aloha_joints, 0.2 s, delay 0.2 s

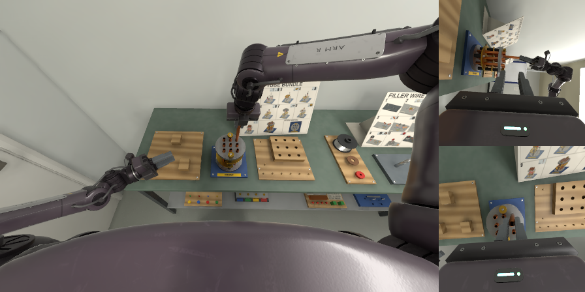R joints 115 22 -118 99 -65 6 -13, 532 -81 1111, 24 0 -97, -1 -100 0, 13. L joints 27 80 -85 107 32 42 -32, 415 197 1051, 48 -88 0, 0 0 100, 28. Torso joints 864. Base. Head 0 56. Camera 126 2 1562, 56 0 -83, 0 -100 0
[0.477, 1.393, -1.483, 1.862, 0.565, 0.737, -0.550, 0.25, 2.006, 0.391, -2.053, 1.734, -1.142, 0.110, -0.234, 0.12, 0.864, 0.000, 0.000, 0.000, -0.002, 0.978]

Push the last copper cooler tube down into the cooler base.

[0.476, 1.394, -1.483, 1.862, 0.566, 0.738, -0.551, 0.25, 1.887, 0.360, -2.128, 1.701, -1.036, 0.000, -0.235, 0.07, 0.864, 0.000, 0.000, 0.000, -0.001, 0.978]
